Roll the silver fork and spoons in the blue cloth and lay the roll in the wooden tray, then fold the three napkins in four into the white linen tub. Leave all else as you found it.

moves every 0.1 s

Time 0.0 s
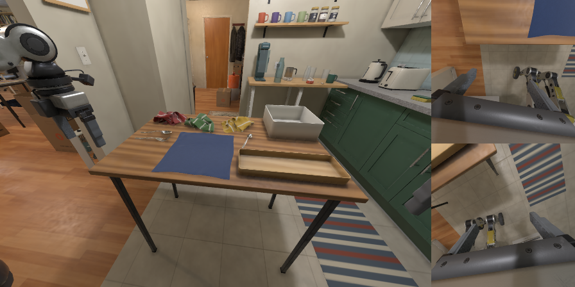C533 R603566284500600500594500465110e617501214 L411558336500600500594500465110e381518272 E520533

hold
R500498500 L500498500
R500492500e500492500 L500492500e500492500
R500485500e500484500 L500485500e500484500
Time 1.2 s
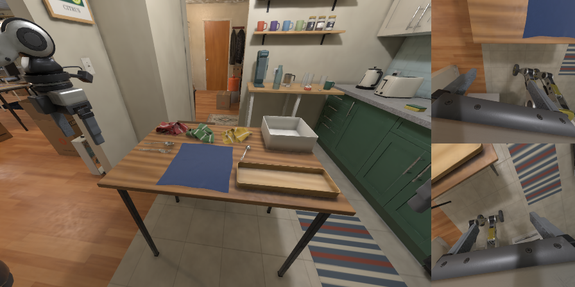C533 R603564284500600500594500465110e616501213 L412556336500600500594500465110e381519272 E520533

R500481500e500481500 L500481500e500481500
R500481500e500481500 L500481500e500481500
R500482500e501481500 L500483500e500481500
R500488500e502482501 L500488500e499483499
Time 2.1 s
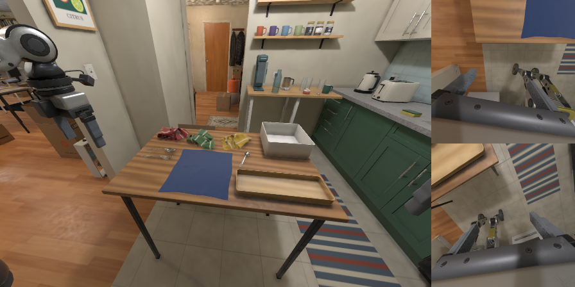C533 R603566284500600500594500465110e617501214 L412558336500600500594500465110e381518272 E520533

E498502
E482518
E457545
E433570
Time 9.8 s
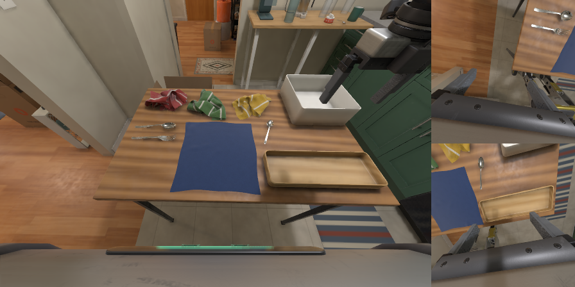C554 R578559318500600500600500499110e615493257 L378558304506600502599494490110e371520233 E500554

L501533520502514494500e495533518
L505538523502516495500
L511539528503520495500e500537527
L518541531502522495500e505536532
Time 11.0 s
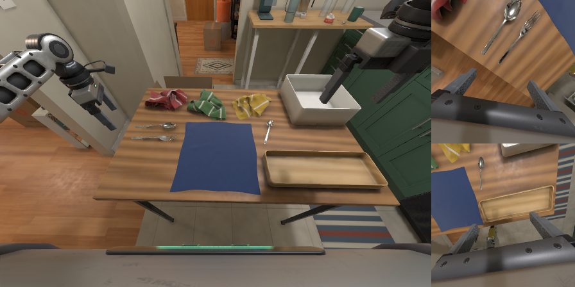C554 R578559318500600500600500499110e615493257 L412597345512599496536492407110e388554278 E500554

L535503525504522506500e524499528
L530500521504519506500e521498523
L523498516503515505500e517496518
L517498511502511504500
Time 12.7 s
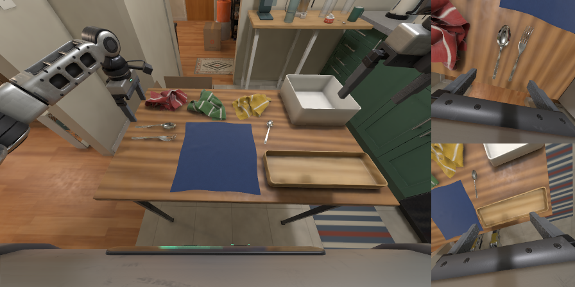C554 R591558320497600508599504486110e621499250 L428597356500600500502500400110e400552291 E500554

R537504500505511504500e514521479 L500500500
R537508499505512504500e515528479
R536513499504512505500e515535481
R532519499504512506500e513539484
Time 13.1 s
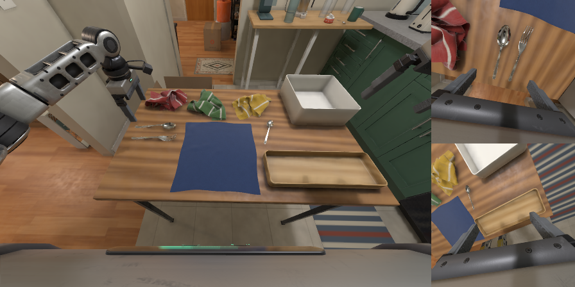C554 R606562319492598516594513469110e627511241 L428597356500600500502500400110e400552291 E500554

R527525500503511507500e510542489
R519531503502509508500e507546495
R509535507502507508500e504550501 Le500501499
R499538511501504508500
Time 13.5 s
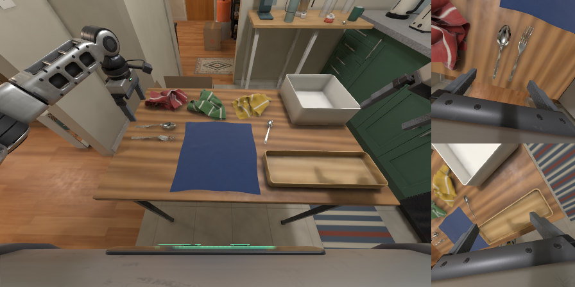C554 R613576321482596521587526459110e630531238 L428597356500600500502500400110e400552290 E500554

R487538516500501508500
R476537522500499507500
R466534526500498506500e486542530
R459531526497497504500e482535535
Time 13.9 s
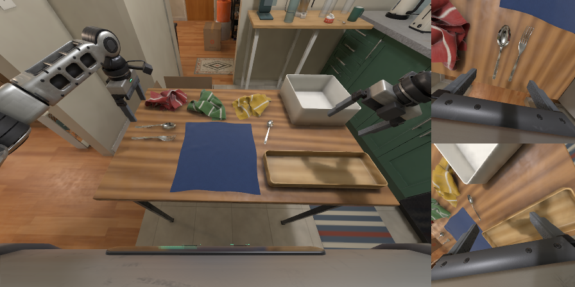C554 R601591331471594519585534460110e626552248 L428597356500600500502500400110e400552291 E500554

R456528524493498502500e478530540
R454524521491499499500e474524543
R452518519491498496500e472517543
R453511518492497494500e471509542
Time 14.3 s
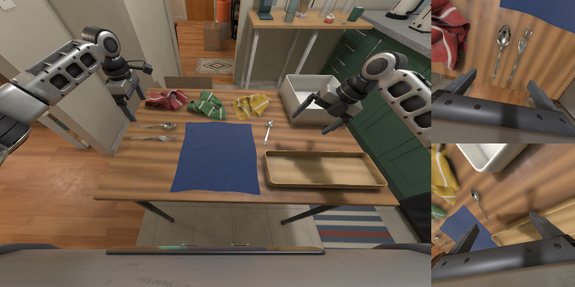C554 R581601340474596506587526459110e615563266 L428597356500600500502500400110e400552291 E500554

R456505518494497492500e471504540
R460500517496497491500e472499536
R464497514498497490500e473496532
R469494512499498490500e476493527
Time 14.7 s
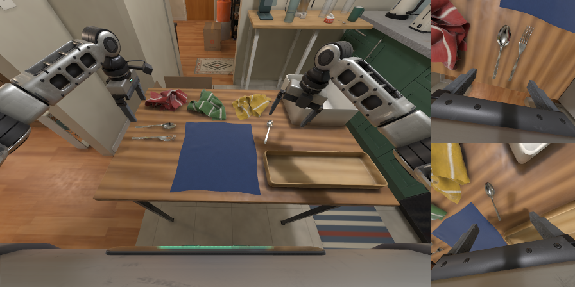C554 R564601347488599499592511462110e603563283 L428597356500600500502500400110e400553291 E500554

R474493511500498491500e479493522
R480492509501498492500e482493518
R485493506501499493500e486494513
R491495504501499496500e491495509
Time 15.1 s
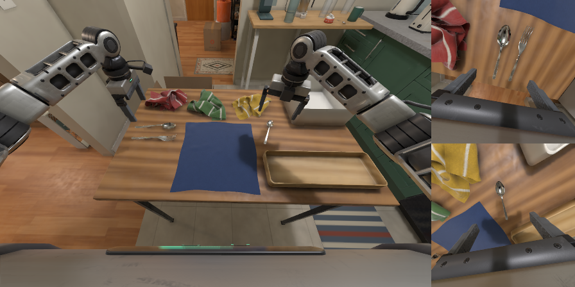C554 R556597350499600500593501464110e595560291 L428597356500600500502500400110e400552291 E500554

R496498502500499498500
R498499501
hold
R500500500
hold
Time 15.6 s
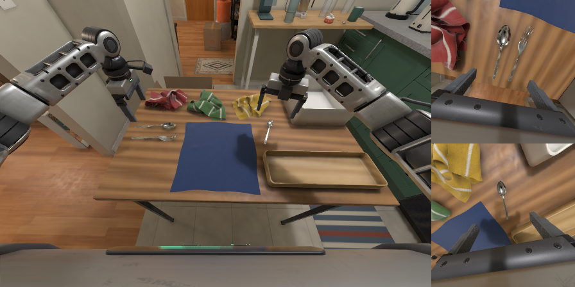C554 R556597351500600500593500464110e594559292 L428597356500600500502500400110e400552291 E500554

R501504500500500500482 L501503501501500500482
R502513501501501500500 L503513503
R503522501500501500467 L505522505500500500474
R503525501500501500500 L507525506
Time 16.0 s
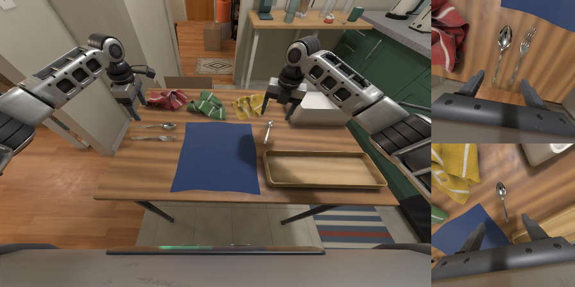C554 R556602351500600500593500463075e594561291 L429602357500600500502500400075e401554291 E500554

R502524501500501500482 L506523506500501500482
R502522501 L504522505
R502520501501500500483 L504521504500500500483
R502519501 L503519503
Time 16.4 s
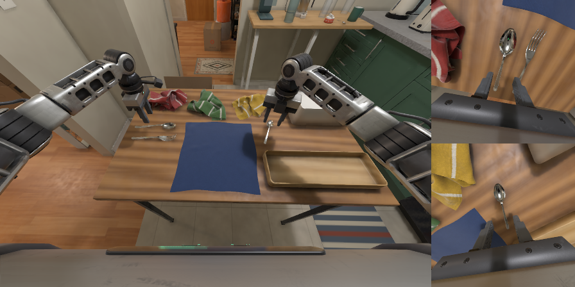C554 R557612351500600500593500463040e593565289 L432612359500600500501500400040e405558292 E500554

R501517500500501500500 L502517501501500500500
R500515500 L501516500
R500515500 L500514500
R500514500 L500513501
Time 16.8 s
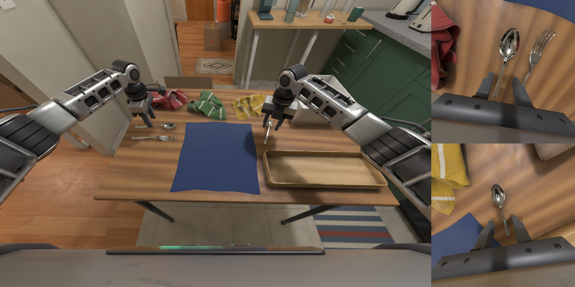C554 R558619352500600500592500462040e593568288 L432619359500600501501501400040e407561292 E500554

R499512500 L500512500
R499511500 L500511500
R500509500 L500509500
hold
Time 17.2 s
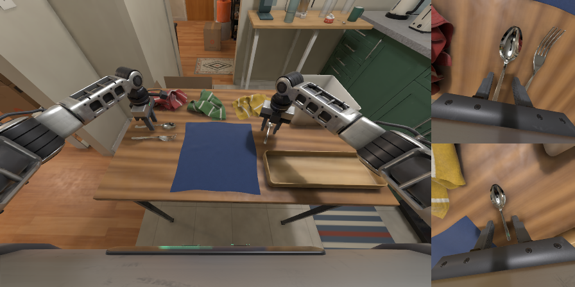C554 R558624352500600500592500462040e592569288 L432623359500600501501501400040e408563292 E500554

hold
hold
L500500500
L500501500
L500502500
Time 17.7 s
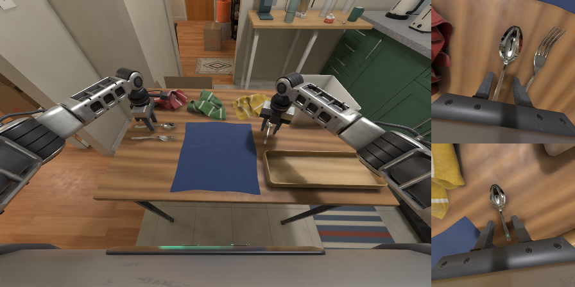C554 R558624352500600500592500462040e592569288 L432624359500600501501501400040e408563292 E500554

L500503500
L500503500
L500503500
L500502500
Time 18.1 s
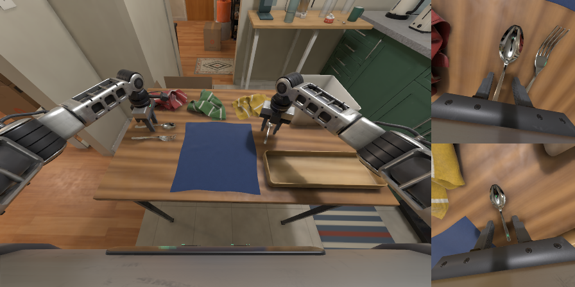C554 R558624352500600500592500462040e592569288 L432625359500600501501501400040e408563292 E500554

L500502500
L500502500
L500503500
L500503500
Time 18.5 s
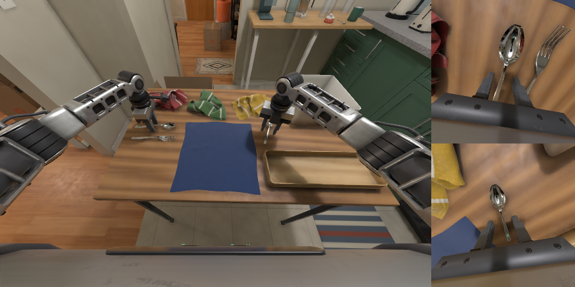C554 R558624352500600500592500462040e592569288 L432626359500600501501501400040e408563292 E500554

L500502500
L500502500
L500502500
L500502500
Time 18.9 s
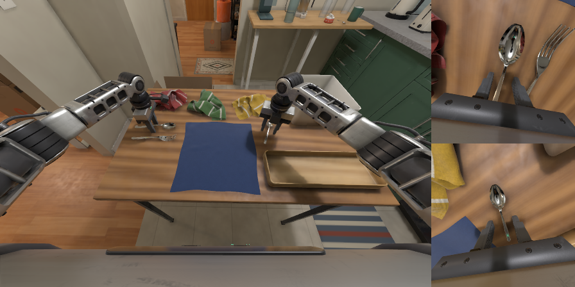C554 R558624352500600500592500462040e592569288 L432627360500600501501501400041e408564292 E500554

L500503500
hold
L500505500
L500506500
L500500500
hold
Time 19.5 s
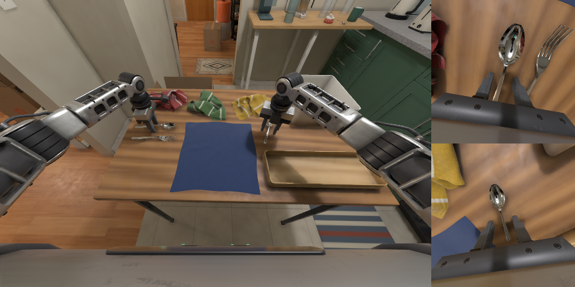C554 R558624352500600500592500462040e592569288 L432627359500600500501500400040e409564292 E500554

hold
hold
hold
hold
R500504500 L500500501
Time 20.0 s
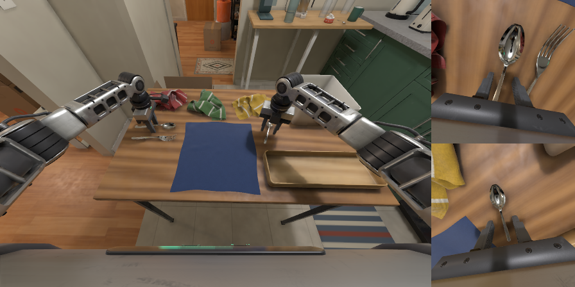C554 R558624352500600500592500462040e592569288 L432627359500600500501500400041e409564291 E500554

R500507500
R500508500
R501506500 L500499501
hold
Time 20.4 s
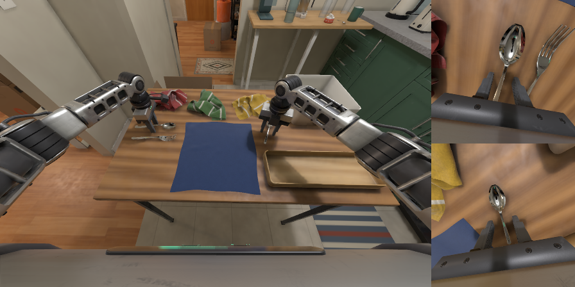C554 R558626352500600500592500462040e591570288 L432627360500600501501501400040e409564292 E500554

R500501500
R500500500500500500495 L500500500500500500495
hold
R500500500500500500495 L500500500500500500495
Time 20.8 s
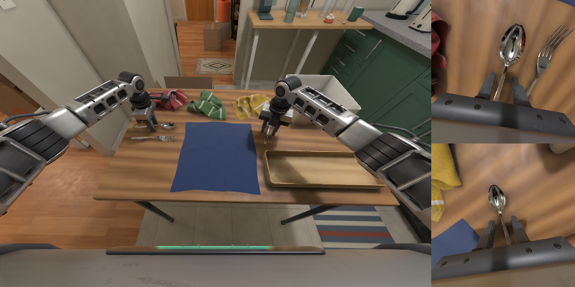C554 R558627352500600500593500462035e591570287 L432627360500600501501501400035e409564292 E500554

L500500500500500500495
R500500500500500500495 L500500500500500500495
hold
R500500500500500500495 L500500500500500500495
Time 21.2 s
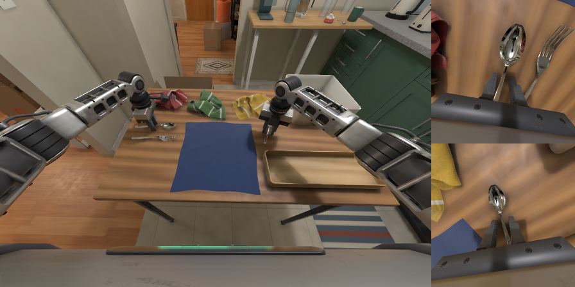C554 R558627352500600500592500462025e591570287 L432627360500600501501501400026e409564292 E500554

hold
R500500500500500500495 L500500500500500500495
hold
R500500500500500500495 L500500500500500500495
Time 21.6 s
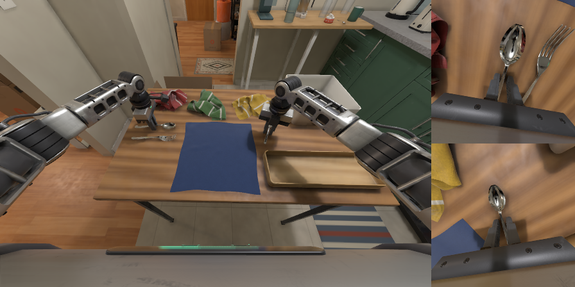C554 R558627352500600500592500462015e591570287 L432627360500600501501501400016e409564292 E500554

hold
R500500500500500500497 L500500500500500500497
hold
R500500500500500500497 L500500500500500500497
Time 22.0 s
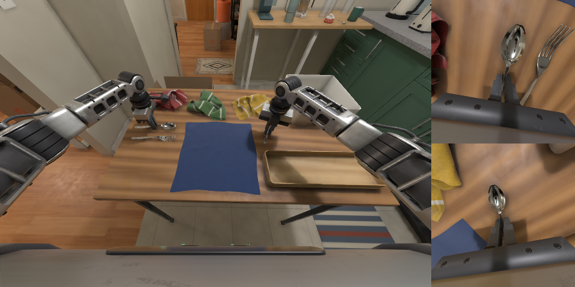C554 R558627352500600500592500462006e591570288 L432627360500600501501501400008e409564292 E500554

hold
hold
R500500500500500500505
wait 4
R500486500 L502485499
R500473500 L504471497
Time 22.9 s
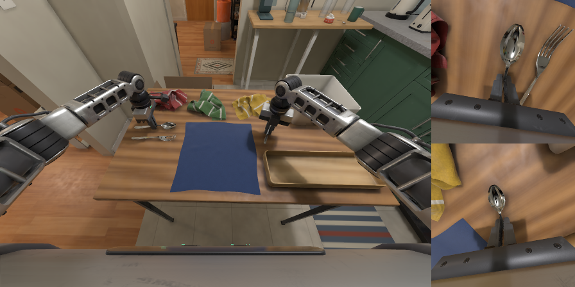C554 R558625351500600500593500462006e592570287 L432625359500600500501500400007e408563291 E500554

R500470500 L505469496
R500475499 L507478495
R500482499500496500500 L510487494
R500487499500492500500 L512494492
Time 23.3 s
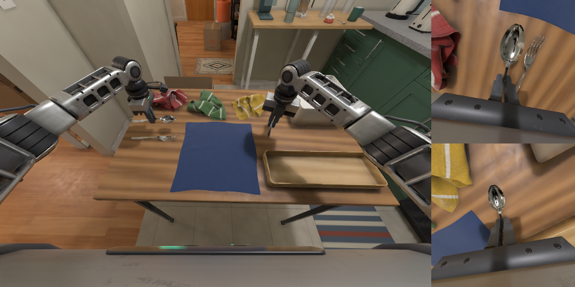C554 R558614351500600501593500464006e593566289 L436614357500600501501501400007e406560291 E500554

R500490498500490500500 L515497489
R500491497499491500500 L518498486499501499500
R500492497499491500500 L521498484
R500492496500490500500 L524498482500501500500
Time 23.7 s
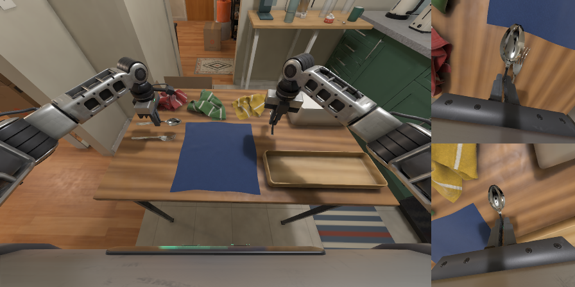C554 R558610350500600500597500477006e595565289 L443613352501600500500500400007e405562290 E500554

R500493495500490500500 L526498480
R501493495500491500500 L528498479
R501494495500491500500 L530499478
R500494494500490500500 L531499477
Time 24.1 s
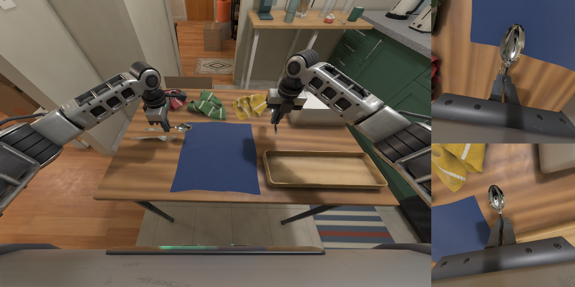C554 R558607348500600500600500492006e597563288 L455613343500600501500501400007e406565290 E500554

R500495493500490500500 L532499476
R500495493500491500500 L532499476
R500496493500491500500 L531499476499501500500
R500496494500490500500 L531499477
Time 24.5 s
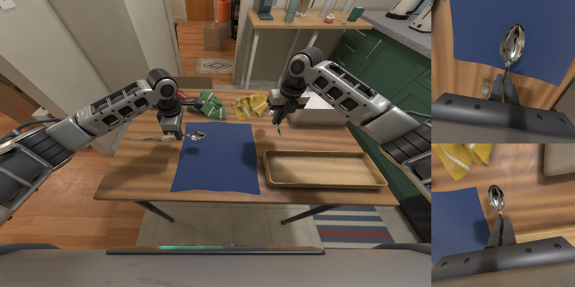C554 R558604345500600501600500506006e599563287 L469612332500600500499500400007e411568290 E500554

R501496494499490500500 L531499478e514504505
R501496494499491500500 L530500478
R500497494500491500500 L528499479
R499497494500491500500 L527500481500501499500e512497508
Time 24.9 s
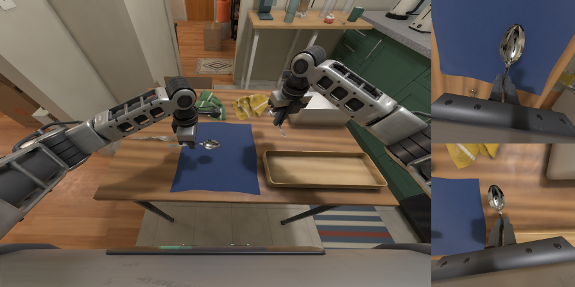C554 R558603343500600500598500521006e600562286 L481612323500600500499500400007e418571292 E500554

R500497495500490500500 L524499483e511494509
R500497495500490500500 L521500485
R500497495500491500500 L520502486
R500498496500493500500 L518506488
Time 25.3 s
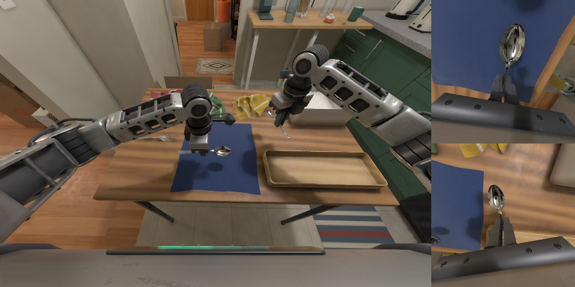C554 R558602340500600500594500534006e602561285 L491612316500600500498500400007e423570295 E500554

R500498497500493500500 L516510489
R500498496500492500500 L515514490
R500498496500492500500 L515516491
R500499497500493500500 L513516492
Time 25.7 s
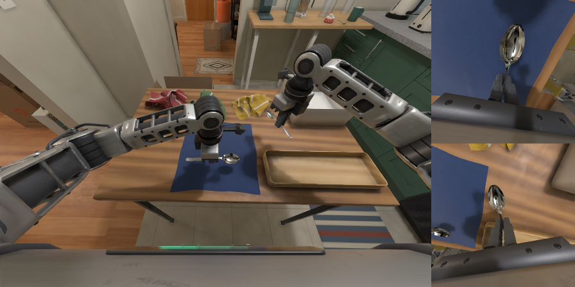C554 R558601339500600500589500545006e603561284 L498618312500600500498500400007e428573295 E500554

R500499498500496500500 L508511495
hold
hold
hold
L500504500
